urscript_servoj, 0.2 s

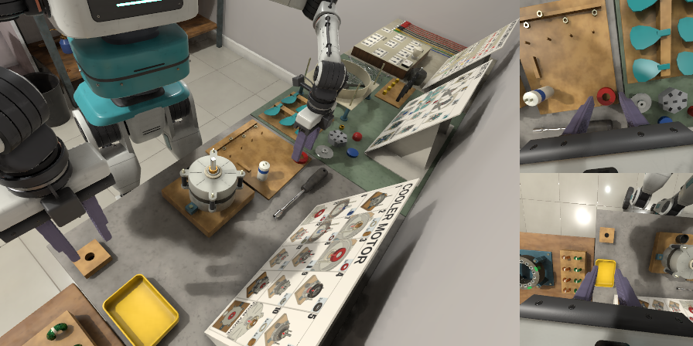R joints 102 47 -96 85 98 -94 30, 521 -287 200, 0 0 -100, -13 99 0, 39. L joints 76 55 -88 97 81 -81 54, 467 299 34, 0 0 -100, -19 98 0, 60. Torso joints 372. Base. Camera 815 -254 654, -43 48 -76, 62 77 13
servoj([1.7842, 0.8184, -1.6705, 1.4751, 1.7108, -1.6386, 0.5239]) # right
rq_move(176) # right
servoj([1.3235, 0.9667, -1.5428, 1.6989, 1.4112, -1.4176, 0.9342]) # left
rq_move(136) # left
set_torso([0.372])
set_base([0.000, 0.000, 0.0000])

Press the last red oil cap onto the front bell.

servoj([1.3233, 0.9670, -1.5434, 1.7005, 1.4081, -1.4175, 0.9376]) # left
set_base([0.000, 0.000, 0.0003])
